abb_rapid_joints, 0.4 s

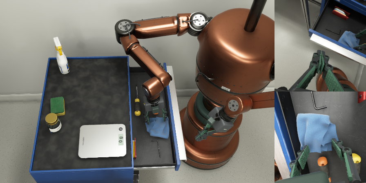R joints 75 61 -68 125 89 -80 28, 512 -136 32, -6 14 -99, 77 -62 -13, 75. L joints 145 65 -141 144 67 -30 75, 516 115 163, 36 -25 -90, -57 -82 0, 0. Torso joints 303. Camera 1183 295 1369, -45 -38 -81, -67 74 2
T_ROB_R: MoveAbsJ [74.5,61.3,-68.1,125.1,88.5,-80.0,27.8], vmax, fine, tool0;
T_ROB_R: g_MoveTo 74.7;
T_ROB_L: MoveAbsJ [145.0,65.4,-140.8,143.9,66.6,-29.5,75.1], vmax, fine, tool0;
T_ROB_L: g_MoveTo 0.0;
Set_torso [303.5];

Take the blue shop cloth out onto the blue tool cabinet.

T_ROB_R: MoveAbsJ [74.5,65.3,-66.5,131.6,81.4,-78.3,35.8], vmax, fine, tool0;
T_ROB_R: g_MoveTo 70.7;
T_ROB_L: MoveAbsJ [145.0,65.4,-140.7,143.9,66.6,-29.5,75.1], vmax, fine, tool0;
